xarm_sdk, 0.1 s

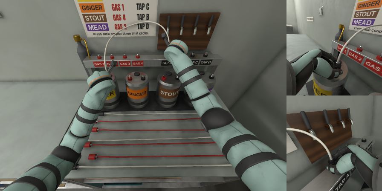R 813 -156 279, 76 41 -50, 48 -88 2, 14, tips 15 25 104, 18 51 105, 4 53 104. L 669 166 223, 78 -25 -57, -34 -94 -5, 14, tips 16 -25 104, 21 -52 105, 3 -52 104. Base. Head 0 32. Camera 213 -21 533, 70 1 -71, 0 -100 -2
right.set_servo_cartesian([812.5, -156.2, 279.3, 178.1, -59.8, 30.2])
right.set_gripper_position(144)
right.move_thumb(15.1, 25.5, 104.1)
right.move_index(18.3, 50.9, 105.0)
right.move_middle(3.6, 52.6, 104.4)
left.set_servo_cartesian([669.3, 165.9, 222.6, -175.3, -54.8, -23.6])
left.set_gripper_position(147)
left.move_thumb(16.4, -25.2, 104.2)
left.move_index(21.4, -52.0, 104.9)
left.move_middle(3.3, -51.6, 103.6)
base.move(0.0, 0.0, 0.0)
head.move(-0.1, 31.9)

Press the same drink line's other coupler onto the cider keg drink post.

right.set_servo_cartesian([813.5, -156.1, 280.3, 178.1, -59.8, 30.2])
right.set_gripper_position(1)
right.move_thumb(22.0, 62.5, 83.1)
right.move_index(16.3, 27.4, 93.1)
right.move_middle(4.0, 40.8, 99.8)
left.set_servo_cartesian([671.8, 166.0, 215.3, -175.3, -54.5, -23.7])
left.set_gripper_position(4)
left.move_thumb(16.1, -61.1, 85.2)
left.move_index(16.8, -34.1, 97.2)
left.move_middle(3.8, -40.4, 99.4)
base.move(0.0, 0.1, 0.0)
